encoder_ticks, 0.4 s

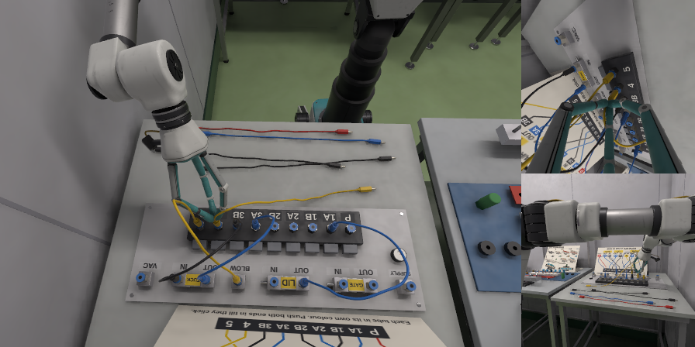R joints 95 90 -98 94 -78 48 48, 588 -480 100, 56 20 -80, -58 79 -21, 0, tips 0 -5 200, 2 2 200, -3 5 200. Torso joints 304. Base. Camera 762 -381 654, -43 0 -90, 3 100 -1
3130,3075,933,3115,1162,2596,2593,0,0,-5,200,2,2,200,-3,5,200,304,0,0,2048

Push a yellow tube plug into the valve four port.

3129,3075,936,3116,1160,2599,2595,15,0,9,194,-14,-8,192,14,-8,192,304,0,0,2048
